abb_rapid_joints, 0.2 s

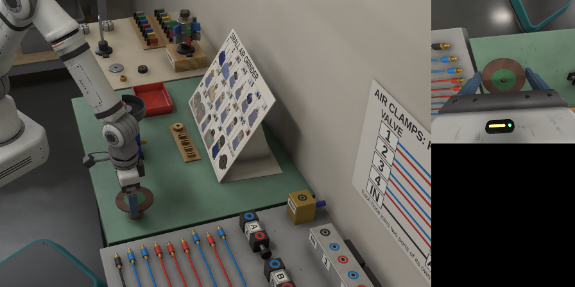R joints 78 32 116 0 31 -48, 160 -464 62, 0 -1 -100, 49 87 -1, 98. Torso joints 544. Base. Camera -528 -1378 1128, 59 52 -62, 67 -74 1
MoveAbsJ [77.7,32.3,116.3,-0.4,30.6,-48.1], vmax, fine, tool0;
g_MoveTo 98.0;
Set_torso [544.0];
Set_base [0.0,0.0,0.0];

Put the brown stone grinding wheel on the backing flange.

MoveAbsJ [76.7,26.4,116.6,-0.4,36.3,-47.2], vmax, fine, tool0;
g_MoveTo 85.8;
Set_base [0.2,0.0,0.0];
